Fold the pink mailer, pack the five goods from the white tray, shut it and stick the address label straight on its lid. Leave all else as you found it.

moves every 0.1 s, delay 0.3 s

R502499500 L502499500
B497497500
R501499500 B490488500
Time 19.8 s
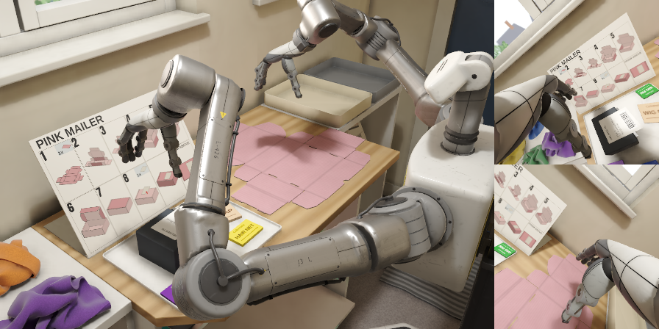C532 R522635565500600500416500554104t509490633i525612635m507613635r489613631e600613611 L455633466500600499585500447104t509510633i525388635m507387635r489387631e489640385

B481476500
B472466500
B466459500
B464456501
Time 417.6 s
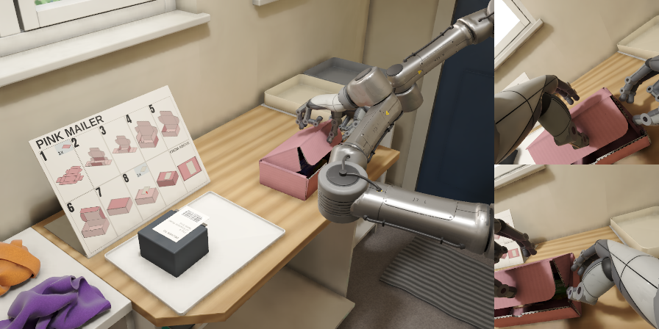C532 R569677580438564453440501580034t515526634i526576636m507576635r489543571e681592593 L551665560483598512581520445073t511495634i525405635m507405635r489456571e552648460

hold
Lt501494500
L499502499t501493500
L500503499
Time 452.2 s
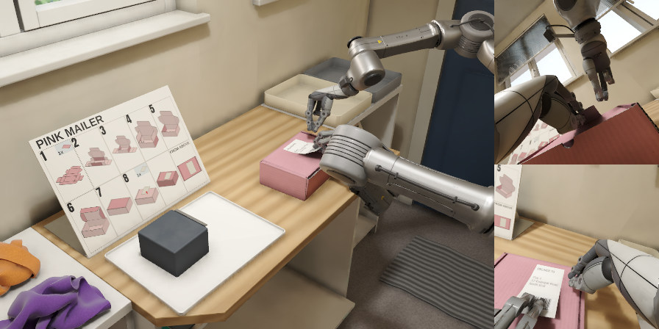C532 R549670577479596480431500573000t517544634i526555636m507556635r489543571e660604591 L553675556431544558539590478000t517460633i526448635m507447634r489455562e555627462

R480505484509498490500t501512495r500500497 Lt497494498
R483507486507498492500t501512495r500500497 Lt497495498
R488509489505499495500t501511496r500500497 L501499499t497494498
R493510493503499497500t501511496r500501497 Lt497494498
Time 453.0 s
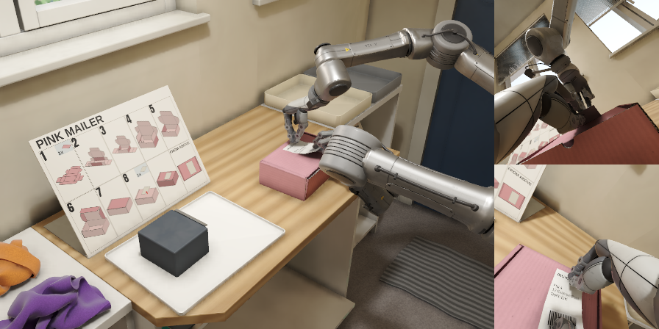C532 R537676569501600498428502569000t518546633i526555636m506553634r489544562e638607575 L553675556431544558539590478000t517460634i526447635m507447634r489455562e555627462

Rt501511495r500501499 Lt497494498
Rt501512495r500502499 Lt497494498
Rt501511495 Lt497494498
Rt501511496 Lt497494498
Rt501511496 Lt497494498
Rt501512496 Lt497494498
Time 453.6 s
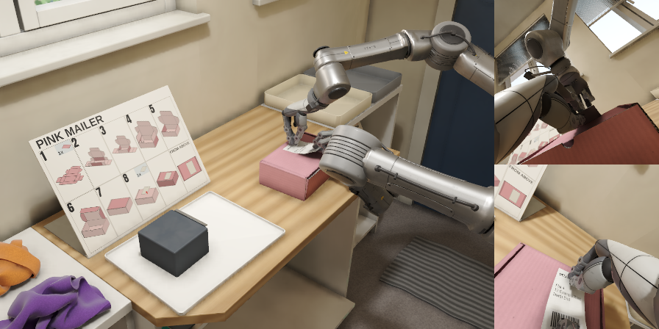C532 R536676569501600498427502569000t518547633i526555636m506553634r489547560e638607575 L553675556431544558539590478000t517460634i526447635m507447634r489455562e555627462

Rt501512496 Lt497494498
Rt501512496 Lt497494498
R501500499t501511495 Lt497494498
R501502499t501511495 Lt497494498
R501503499t501511495 Lt497494498
R501503499t501511496 Lt497494498
R501503499t501512496 Lt497494498
Rt501512496i498493497 Lt497494498
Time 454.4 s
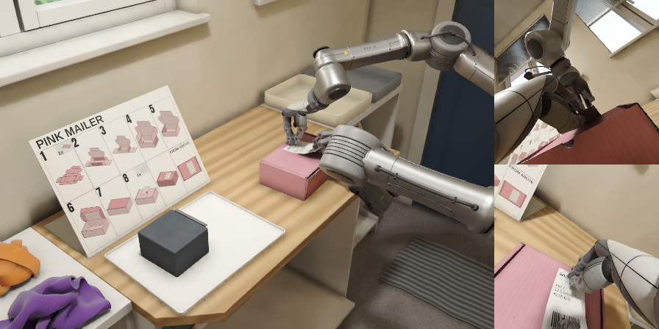C532 R536677568501600498427502569000t518547633i526555636m506553634r489547560e638607575 L553675556431544558539590478000t517460634i526447635m507447634r489455562e555627462

Rt501512496 Lt497494498
R501504500t501512495 Lt497494498
Rt501512495 Lt497494498
R501503499t501511495 Lt497494498
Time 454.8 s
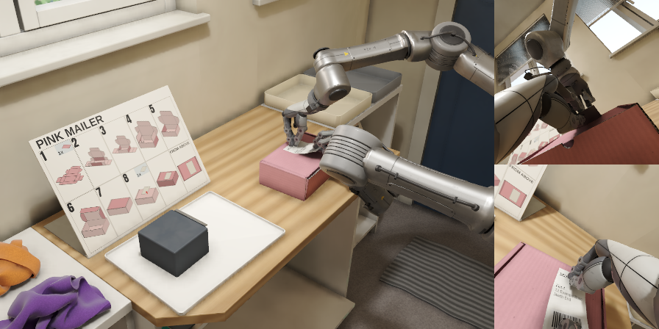C532 R536677568501600498428502569000t518547634i526555636m506553634r489547560e638607575 L553675556431544558539590478000t517460634i526447635m507447634r489455562e555627462

Rt501511496 Lt497494498
Rt501511496 Lt497494498
Rt501512496 Lt497494498
Rt501512495 Lt497494498
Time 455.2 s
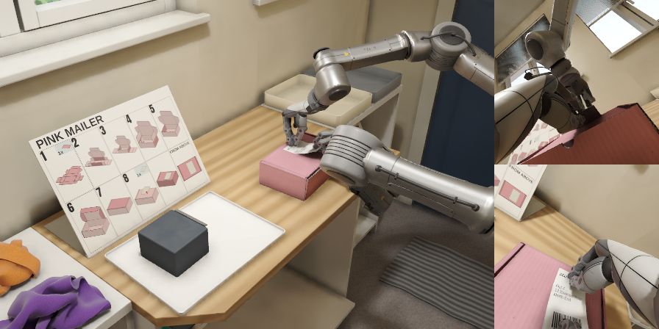C532 R536677568500600498428502569000t518547633i526555636m506553634r489547560e638607575 L553675556431544558539590478000t517460634i526447635m507447634r489455562e555627462

Rt501512495 Lt497494498
Rt501512495 Lt497494498
Rt501511496 Lt497494498
Rt501511496 Lt497494498
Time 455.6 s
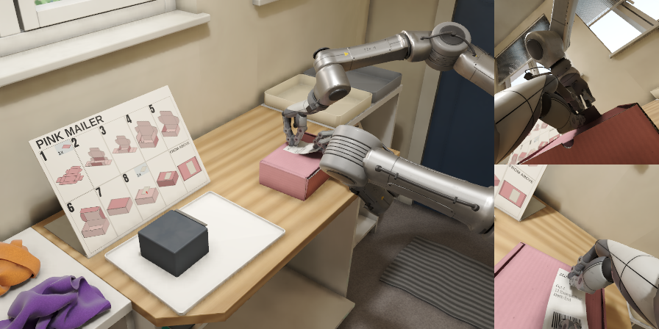C532 R536677568500600498428502569000t518547633i526555635m506553634r489547560e638607575 L553675556431544558539590478000t517460634i526447635m507447634r489455562e555627462

Rt501511496 Lt497494498
Rt501512496 Lt497494498
Rt501512496 Lt497494498
Rt501512495 Lt497494498
Rt501512495 Lt498495498
Rt501511495 Lt499497500i500501500m500501500
Rt501511496 L500498499t500500501i500499500m500499500
Rt501511496 L501496499t500501500
Rt501511496 L501495499i501496501
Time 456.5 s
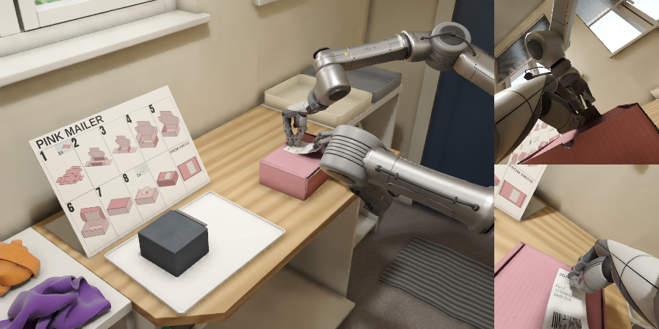C532 R536677568500600498428502569000t518547633i526555636m506553634r489547560e638607575 L553675556431544558539590478000t517460634i526447635m507447634r489455562e555627462

Rt501512496 L502496498t500501499i501497500m500499500
Rt501512495 L504497497i501493501m500498500
Rt501512495 L506497495t499504499i501492500m500493500r500500501
R501503500t501512495 L508498494t499505499i501488501m500490501r500501505
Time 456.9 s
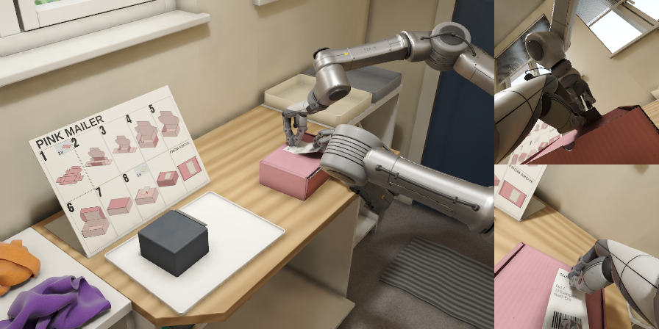C532 R536677568500600498428502569000t518546633i526554635m506553634r489547560e638607575 L553673556431544558539590478000t516463634i525448635m507446634r489455562e555627462

Rt501512496 L511498493i501488500r500501506
Rt501512496 L514498491t500502500i500493500r500501506e502500503
Rt501513496 L516499489m500498501
Rt501512495 L518499488r501501502
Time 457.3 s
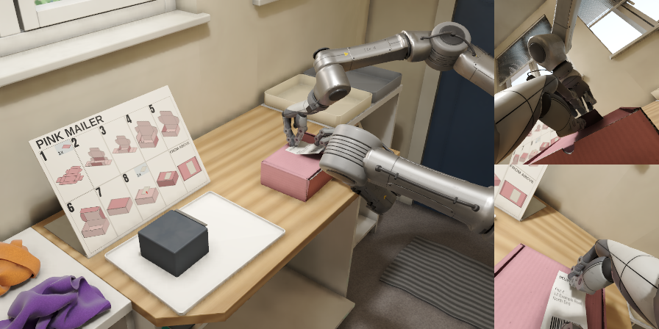C532 R536677568501600498427502569000t518546634i526554635m506553634r489547560e638607575 L555673554431544558539590478015t515469634i526439635m507437634r489455566e555627461

Rt501512495 L518501489t500499500e502504505
Rt501512495 L518504489r500500501
Rt501512495 L514510492
Rt501512495 L508516497t500499500
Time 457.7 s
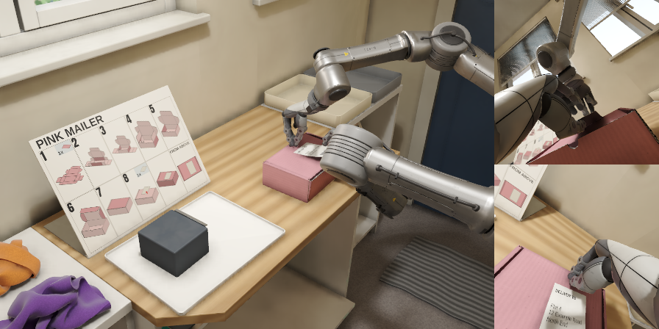C532 R536677568501600498427502569000t518546634i526554635m506553634r489547560e637608575 L562672550432544558539590478020t515470634i526435635m507434635r489457570e555627463

R501504500t501512496 L504520500e499527504
Rt501512496 L504522502t500499500e496534500
R501503500t501512496 L502520502t500499500e496532498
Rt501512495 L500516502e497523498
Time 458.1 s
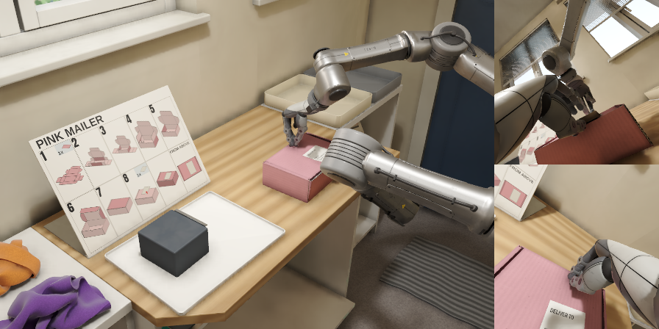C532 R536677568501600498427502569000t518546633i526554635m506553634r489547560e637608575 L567678547431544558539590478019t515469634i526435635m507434635r489456571e555634465

Rt501512495 L498513502t500499501e497518497
Rt501512495 L497512503499500500500t500498500i499504499m499505498e497517497
Rt501511496 L497511503t500497500i499507499m499508498
R500504500t501511496 Li498509498m499511498
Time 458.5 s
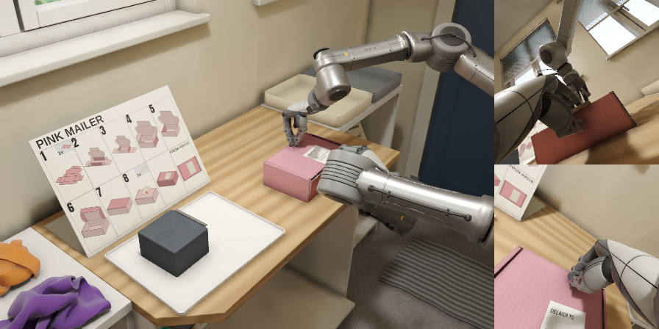C532 R537677568500600498427502569000t518547633i526554635m506553634r489547560e637608575 L568684548431543558538590479023t516468634i526430636m507429637r489456571e554645464

R500505501t501511496 Lt500498500i498512497m499513497
Rt501511496 Li498513497m499515496
Rt501512495 L497509502t500502500i498512497m500514496
R500504500t501512495 L497508502t499506500i498508497m500511496
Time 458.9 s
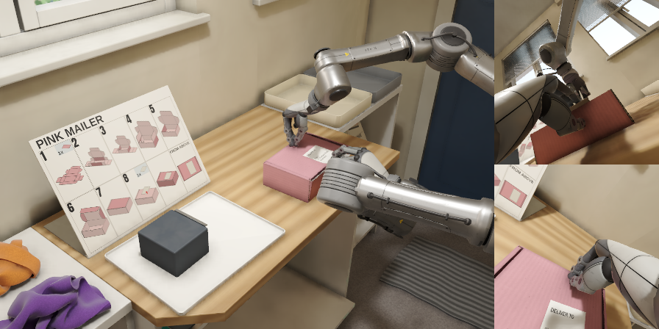C532 R537677568500600498428501569000t518547633i526555635m506553634r489547560e637608575 L568685548430542558537591479023t516465634i526427637m507426637r489456571e554647464

Rt501512495 L497507502t499507500i498506497m500509496
Rt501511496 L498504502497499499500i499506497m499508496
Rt501511496 L500501501
Rt501512496 L500497500497499500500
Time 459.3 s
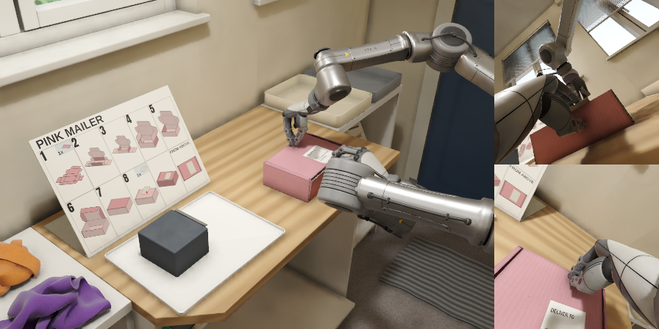C532 R537677568500600498428501569000t518547633i526554635m506553634r489547560e637608575 L568685548430542558537591479027t515470634i525427636m507426636r489456571e554647464

Rt501512496 L501493499497498500500i499505499
R501503500t501512496 L501491498498498500500i499503499
Rt501512495 L501489498498498501500m500503499
Rt501512495 L501489498i501496501m500498501
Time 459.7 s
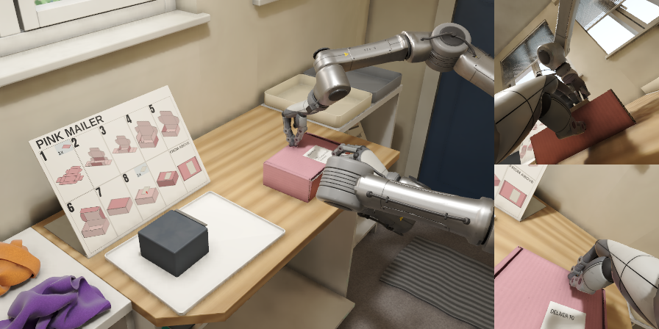C532 R536677568500600498427502569000t518546634i526553635m506553634r489547560e637608575 L568684549429544555537590477025t515472634i525431634m506431634r489456571e554645464

Rt501512495 L501491499499499501500i501495502m501494502
Rt501512496 L500494499499499501500i501495502m501493502
Rt501512496 L500496499
Rt501512496 L500497499i500499500m500498501
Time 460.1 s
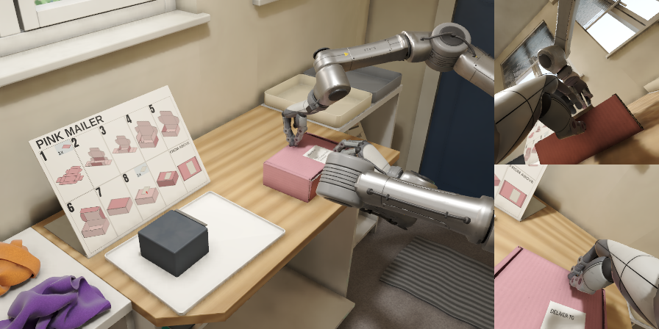C532 R536677568501600498427502569000t518546634i526554635m506553634r489547560e637608575 L568680548427544553537590475026t515472634i525429635m507431634r489456571e554643464

Rt501512495
Rt501512495
Rt501512495
Rt501512496
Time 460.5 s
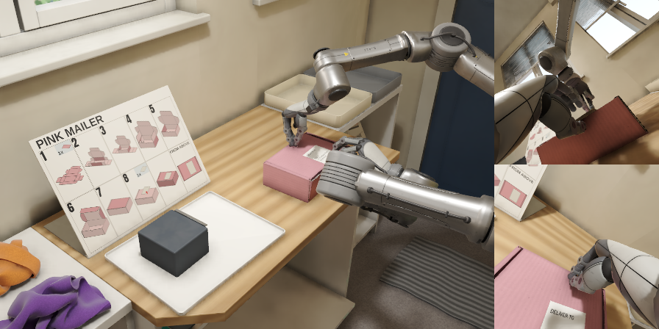C532 R536677568501600498427502569000t518546634i526554635m506553634r489547560e637608575 L568678548427544552536590475029t515472634i525426635m507426636r489456571e554642464

Rt501512496
Rt501512496
Rt501512495 L501500500
Rt501512495
Rt501512495
Rt501512496
Rt501512496
Rt501512496 Lt500497500i500502500m500503500
Rt501512495 Lt501495500i500505500m500506500
Rt501512495 Lt501495500i500505500m500506500
Rt501512495 Lt501496500i500505500m500506500
Rt501512496 Lt501496500i500505500m500506500
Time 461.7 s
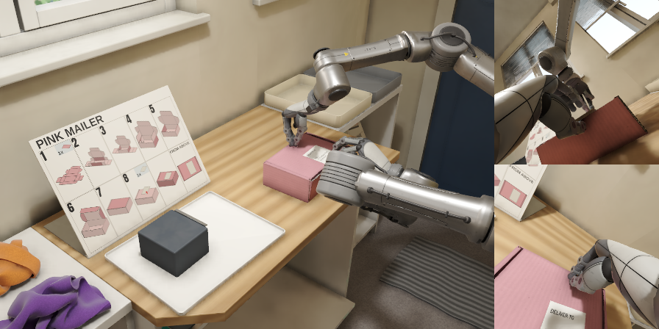C532 R536677568501600498427502569000t518546634i526554635m506553634r489547560e637608575 L568679548427544552536590475026t515471634i525428636m507428636r489456571e554642464

Rt501512496 Lt501496500i500505500m500506500
Rt501512496 Lt501496500i500506500m500506500
Rt501512495 Lt501496500i500506500m500506500
Rt501512495 Lt501496500i500506499m500506499
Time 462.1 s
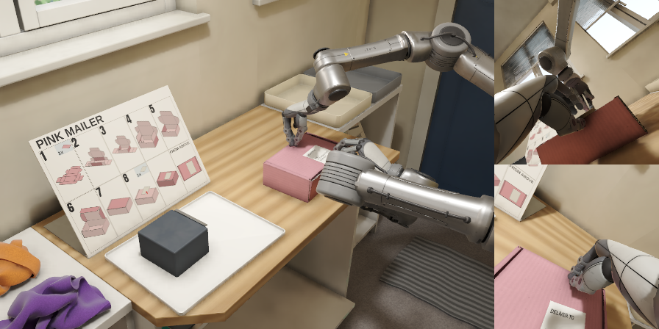C532 R536677568501600498427502569000t518546634i526554635m506553634r489547560e637608575 L568679548427544552536590475013t516465634i525434636m507436636r489456571e554642464

Rt501512495 Lt501496500i500506499
Rt501512496 Lt501496500i500504500m500502500
Rt501512496 Lt501495500
Rt501512495 Lt500498500i499500500
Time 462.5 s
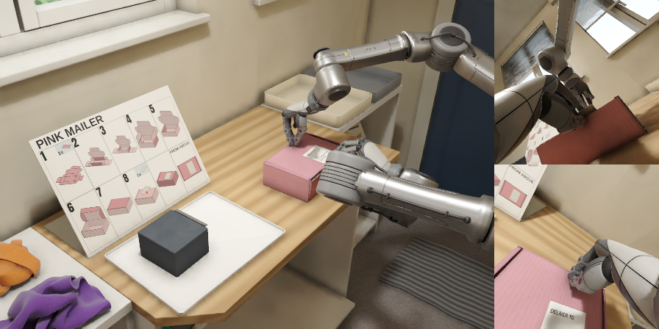C532 R536677568501600498427502569000t518546634i526554635m506553634r489547560e637608575 L568679548427544552536590475001t517460634i526442635m507444635r489456571e554642464

Rt501512495 Lt500494498i499502499m499503498r500500499
Rt501512495 Lt501493497i499503498m499504497r500500497
Rt501512496 Lt501491497i500504499m499505498r500500497
Rt501512496 Lt501492497r500500497
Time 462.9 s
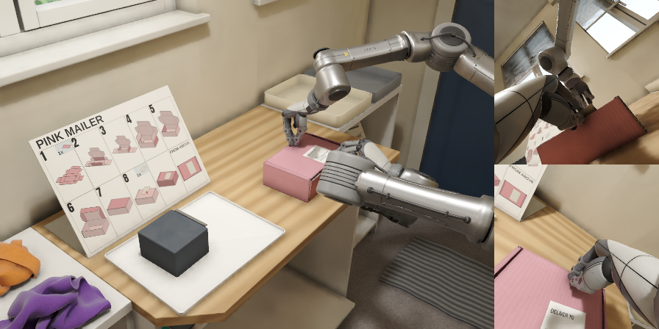C532 R536677568500600498427502569000t518546633i526554635m506553634r489547560e637608575 L568679548427544552537590475000t517459635i525444635m507444636r489456571e554642464

Rt501512496 Lt500492497r500500497
Rt501512495 L501499499t500492498r500500497
Rt501512495 L501497499t500491498m500504498r500499497
Rt501512495 L500495499t500491498r500499497e502495501
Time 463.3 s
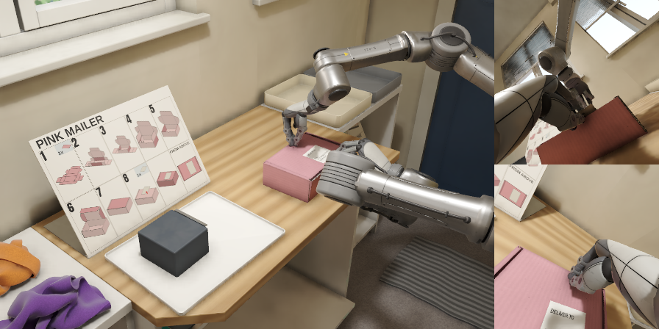C532 R536677568500600498427502569000t518546634i526554635m506553634r489547560e637608575 L568679548427544552536590475000t517459634i526445635m506445635r489456567e554642464

Rt501512495 L500494500t500491497
Rt501512496 L499494500t500492497r500499498
Rt501512496 L499494500t500492497
Rt501512496 L499494500t500492498
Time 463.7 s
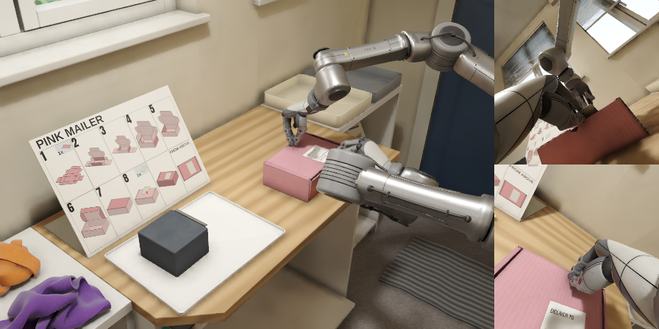C532 R536677568500600498427502569000t518546633i526554635m506553634r489547560e637608575 L568677548427544552536590475000t517458635i526445635m507445636r489455563e554640464

Rt501512495 L499494500t500492498
Rt501512495 L500495500t500492498
Rt501512495 Lt500492497
Rt501512495 L500499499t500492497
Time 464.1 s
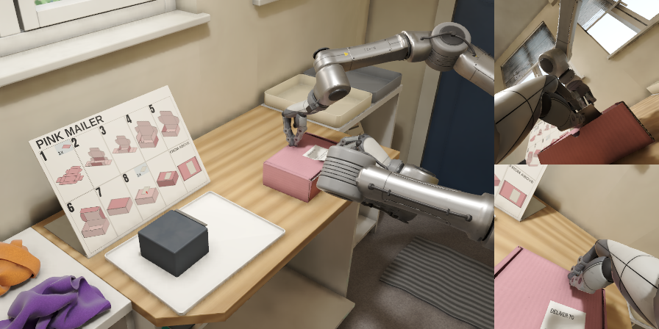C532 R536677568500600498427502569000t518547634i526554635m506553634r489547560e637608575 L567675548427544552537590475000t517458635i526445635m507445636r489454562e554639463

Rt501512496 Lt500492497
Rt501512496 Lt500492498
Rt501512496 Lt500492498
Rt501512495 Lt500492498
Rt501512495 Lt500492498
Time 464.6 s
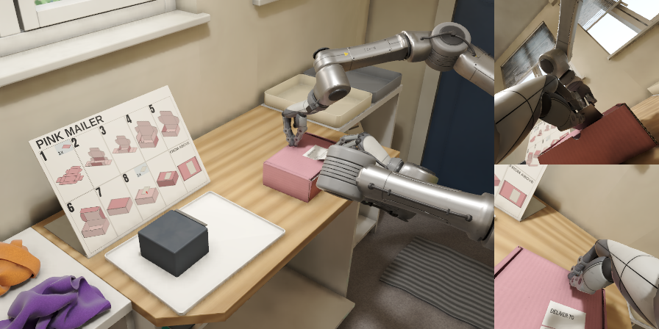C532 R536677568500600498427502569000t518546634i526554635m506553634r489547560e637608575 L567674548427544552536590475000t517458634i526445635m507445636r489454562e554638463

Rt501512495 Lt500492497
Rt501512495 Lt499492497
Rt501512495 Lt499492497
Rt501512496 Lt499492498
Rt501512496 Lt499492498
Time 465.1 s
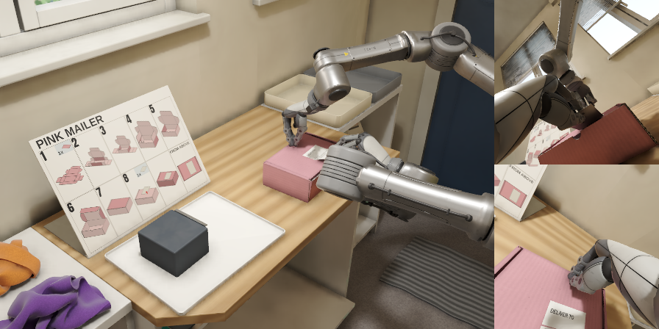C532 R536677568500600498427502569000t518546633i526554635m506553634r489547560e637608575 L567674548427544552536590475000t517458635i526445636m507445636r489454562e554638463

Rt501512496 Lt499492498
Rt501512495 Lt499492497
Rt501512495 Lt499492497
Rt501512495 Lt499492497
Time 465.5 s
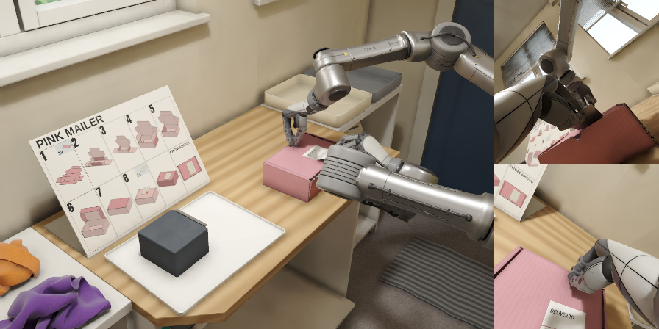C532 R536677568500600498427502569000t518546634i526554635m506553634r489547560e637608575 L567674548427544552536590475000t517458635i526445636m507445636r489454562e554638463

Rt501512495 Lt499492497i499504498
Rt501512496 L500498500499500499500t500487496i498506498m500507497
Rt501512496 L499496501498500498500t500485494i498506497m500507496r500499499
Rt501512496 L498495502497500496500t500485494m499507496
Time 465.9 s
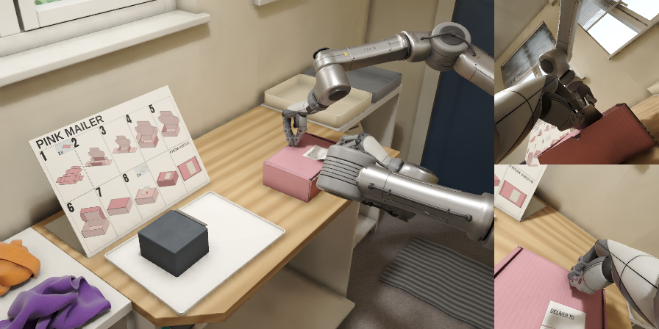C532 R536677568500600498427502569000t518546633i526554635m506553634r489547560e637608575 L567674548427544552536590475000t517458634i526445635m507445636r489454562e554638463

Rt501512495 L498494502496500495500t500485494i498506497
Rt501512495 L498493502496500495500t500485495
Rt501512495 L498493502496500494500t500486496r500500499
Rt501512495 L498493502496500494500t499486496
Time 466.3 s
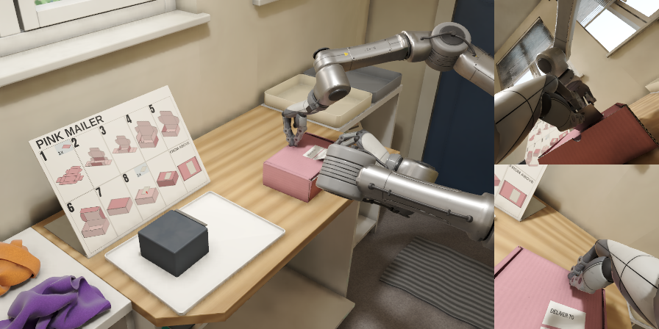C532 R536677568501600498427502569000t518547634i526554635m506553634r489547560e637608575 L566673549429550550541587471000t517457634i525445635m507446635r489453561e553636461

Rt501512495 L497493502496500494500t499486495
Rt501512496 L497494502496500495500t499486495
Rt501512496 L497494502496500495500t499486495e499491495
Rt501512496 L497494503497500494500t499486495
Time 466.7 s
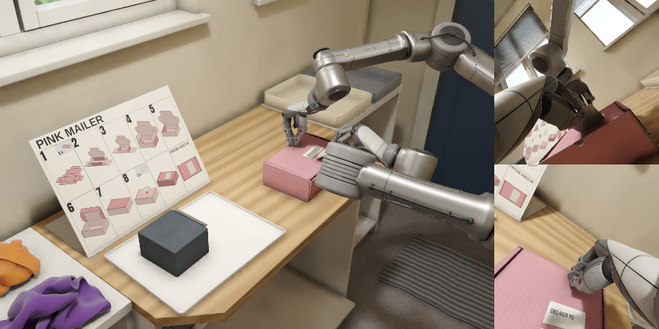C532 R536677568501600498427502569000t518546633i526554635m506553634r489547560e637608575 L565671550434559546549581466000t517457635i525445635m507445635r489454560e552633458

Rt501512495 L497494503496500494500t499486495
Rt501512495 L497495502496500495500t499486495
Rt501512495 L499496501498500497500t499486495
Rt501512495 L500496500t499486495
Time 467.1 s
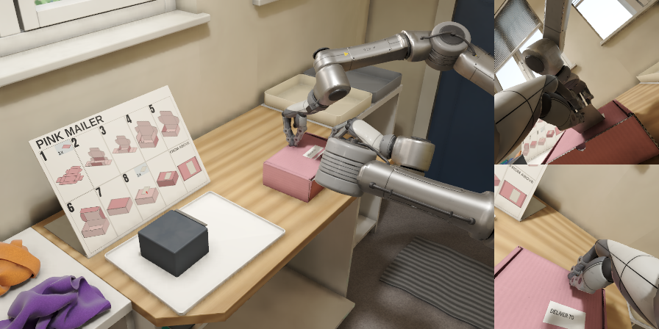C532 R536677568501600498427502569000t518547634i526554635m506553634r489547560e637607575 L564669551439567542555574462000t517457634i525445635m507445635r489454560e552630456

Rt501512496 L501496499t499486495
Rt501512496 L502497499t498486495
Rt501512496 L502498499t498486495
Rt501512495 Lt498486495
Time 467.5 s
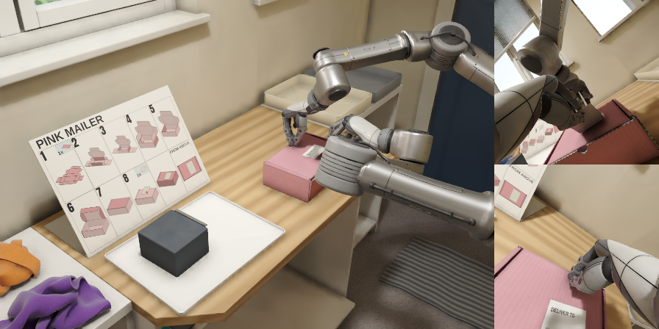C532 R536677568501600498427502569000t518546633i526554635m506553634r489547560e637607575 L563668551441570541557572460000t517457634i525445635m507446635r489454560e551629455

Rt501512495 L501498499t498486495
Rt501512495 Lt498486495
Rt501512495 L501498499t498486495
Rt501512495 L501498499t498486495
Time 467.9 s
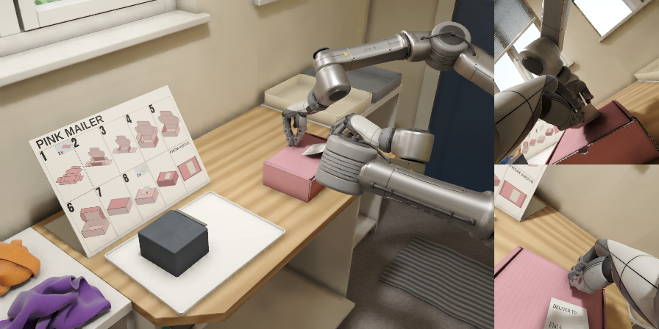C532 R536677568501600498427502569000t518547634i526554635m506553634r489547560e637607575 L564667551441570541557572460000t517457634i525445635m507446635r489454560e552628455

Rt501512496 L500497499t498486495
Rt501512496 L500497500t498486495
Rt501512496 L501498500t498486495
Rt501512495 Lt497486495i499506498
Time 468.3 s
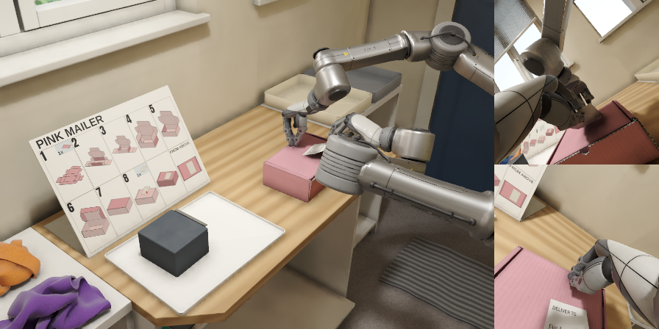C532 R536677568501600498427502569000t518546634i526554635m506553634r489547560e637607575 L564666551441570541557572460000t517457634i525445635m507446635r489454560e552628455

Rt501512495 Lt497486495
Rt501512495 Lt497486495
Rt501512495 Lt497486495
Rt501512496 Lt497486495
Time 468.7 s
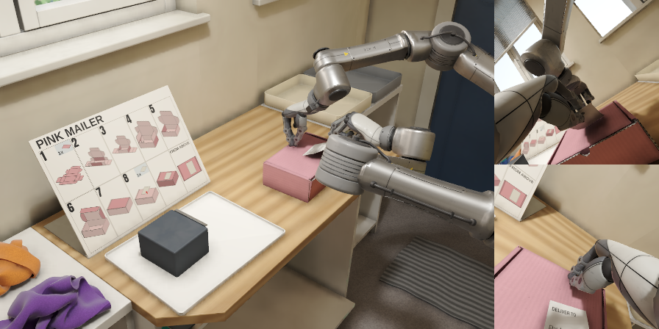C532 R536677568501600498427502569000t518547634i526554635m506553634r489547560e637607575 L564666551441570541557572460000t517457634i526445635m507446635r489454560e552628455

Rt501512496 Lt497486495
Rt501512496 Lt497486495
Rt501512495 Lt497486495
Rt501512495 Lt497486495
Rt501512495 Lt497486495
